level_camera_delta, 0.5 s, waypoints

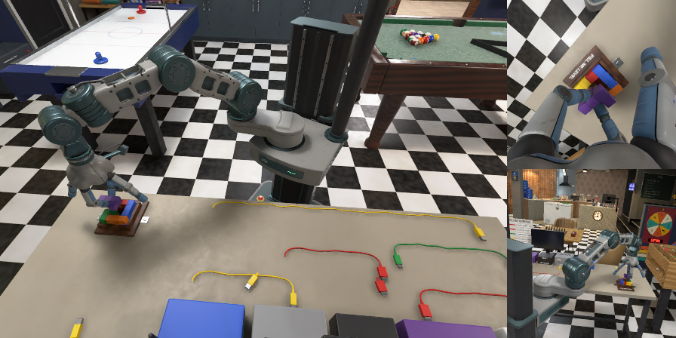R -431 594 453, 0 100 -1, -8 -1 -100, 15, tips 0 -16 158, 110 0 149, 0 19 158, -110 0 149. Base. Camera 695, 1 72 70, 100 -1 0

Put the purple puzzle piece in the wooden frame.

R501502501496500499486t500505498m500492497r500500500 B500500500
